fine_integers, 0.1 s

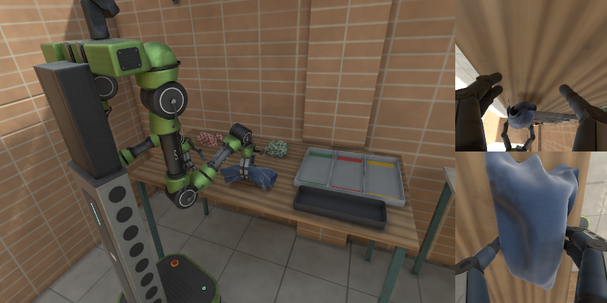R 451 -256 97, 0 0 -100, -96 -28 0, 82, tips 0 -50 145, 12 50 147, -12 49 147. L 384 38 70, 15 -51 -85, 95 30 -2, 92, tips 0 55 145, 12 -54 147, -12 -54 147. Base. Camera -375 -928 771, 63 62 -47, 66 -74 -8
45124,-25636,9676,25121,-18813,-34,8244,0,-4970,14522,1152,5046,14658,-1151,4923,14690,38423,3805,7046,15651,21485,-4692,9217,0,5520,14544,1152,-5402,14676,-1151,-5411,14671,0,0,0

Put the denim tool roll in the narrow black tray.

45820,-29071,11790,25102,-18803,-58,6786,0,-3492,14456,1152,3710,14652,-1152,3708,14676,38406,3810,7052,15651,21485,-4691,9275,0,5550,14541,1151,-5442,14672,-1152,-5450,14667,0,0,0
